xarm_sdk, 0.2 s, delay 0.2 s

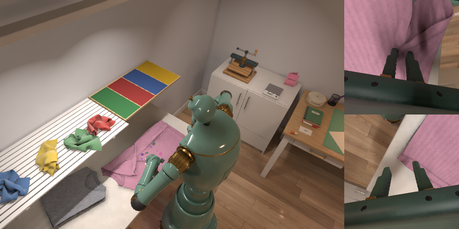R 236 -251 844, 0 0 -100, 69 72 0, 42. L 263 207 798, -1 0 -100, -93 36 1, 18. Base. Camera -282 897 2302, 38 -60 -70, -80 -60 8
right.set_servo_cartesian([235.9, -251.2, 843.6, 179.9, 0.0, 136.3])
right.set_gripper_position(327)
left.set_servo_cartesian([262.7, 207.1, 798.1, 179.6, 0.0, -111.4])
left.set_gripper_position(138)
base.move(0.0, 0.0, 0.0)

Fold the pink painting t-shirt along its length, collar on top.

right.set_servo_cartesian([235.9, -251.2, 843.6, 179.9, -0.1, 136.3])
left.set_servo_cartesian([265.3, 206.5, 798.0, 180.0, -0.2, -111.4])
left.set_gripper_position(62)
base.move(0.2, -0.2, 0.0)
